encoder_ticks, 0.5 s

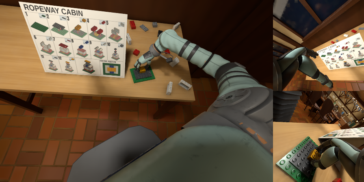R joints 25 60 -21 94 116 -78 -41, 455 -308 731, -1 1 -100, 24 97 1, 25, tips 13 20 104, 19 58 105, 4 58 105. L joints 149 49 -94 100 130 -94 109, 467 3 1179, 0 0 -100, -100 0 0, 81, tips 13 10 103, 18 -89 104, 3 -90 105. Torso joints 184. Base. Head -30 55. Camera 154 -37 1279, 32 -29 -90, -49 -87 10
2332,2734,1804,3118,3370,1159,1578,25,13,20,104,19,58,105,4,58,105,3742,2605,975,3186,3529,975,3286,81,13,10,103,18,-89,104,3,-90,105,184,0,0,2048,1706,2674

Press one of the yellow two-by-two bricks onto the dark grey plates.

2329,2735,1805,3120,3368,1160,1577,29,12,18,104,19,60,105,4,61,105,3744,2606,976,3186,3530,974,3287,81,13,10,103,18,-89,104,3,-90,105,183,0,0,2048,1708,2673
